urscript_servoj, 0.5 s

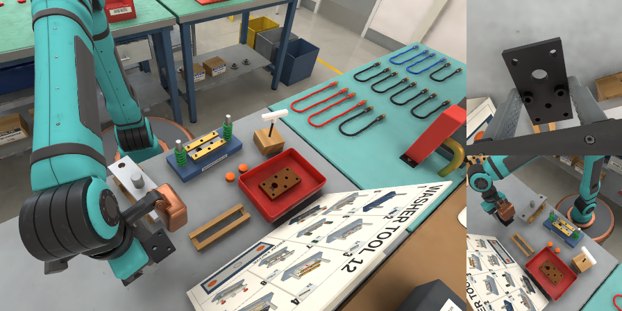R joints 13 5 99 10 79 -113, 681 -108 61, -3 17 -98, -99 -14 0, 56. Camera 892 -63 575, -51 37 -77, 52 85 6
servoj([0.2297, 0.0888, 1.7353, 0.1660, 1.3828, -1.9780])
rq_move(125)

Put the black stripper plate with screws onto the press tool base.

servoj([0.2234, 0.0828, 1.7263, 0.1665, 1.3969, -1.9697])
rq_move(149)
